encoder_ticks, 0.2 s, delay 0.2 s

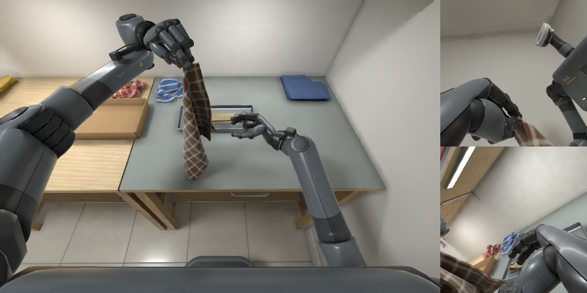R joints -2 14 -9 112 73 -46 28, 546 -53 150, 2 98 -19, 100 -1 1, 43, tips 17 17 124, 26 77 125, 6 77 125, -13 40 67. L joints 63 40 -54 57 -12 106 90, 514 76 392, -56 -66 -50, 32 38 -87, 0, tips 17 -51 120, 25 -60 126, 6 -40 118, -14 -43 57. Torso joints 663. Base. Head 0 54. Camera 123 0 628, 58 0 -81, 0 -100 0
2028,2204,1946,3323,2874,1527,2365,43,17,17,124,26,77,125,6,77,125,-13,40,67,2763,2508,1438,2691,1914,3255,3070,0,17,-51,120,25,-60,126,6,-40,118,-14,-43,57,663,0,0,2048,2048,2667

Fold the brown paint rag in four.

2021,2193,1908,3325,2852,1554,2370,43,17,17,123,26,76,125,6,76,125,-13,40,68,2763,2507,1438,2691,1914,3255,3071,0,22,-74,106,23,-36,115,6,-37,116,-13,-43,57,663,0,0,2048,2048,2667
